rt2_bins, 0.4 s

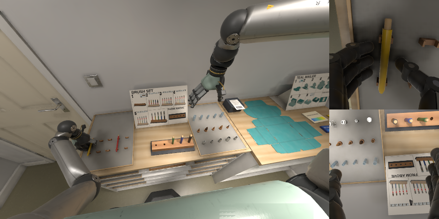R 494 -267 377, 0 0 -100, 0 100 0, 126, tips 0 -75 145, 23 74 147, 0 74 147, -23 74 147. L 514 448 26, 1 0 -100, 1 -100 0, 32, tips 0 26 145, 23 -24 147, 0 -24 147, -23 -24 147. Base. Head -8 48. Camera 133 -11 750, 66 -9 -75, -14 -99 0

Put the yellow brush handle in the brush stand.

0 128 128 128 128 128 128 0 128 128 128 128 128 128 128 128 128 128 128 128 127 128 127 128 128 128 203 128 124 128 128 131 128 128 132 128 128 131 128 128 128 128 128 128
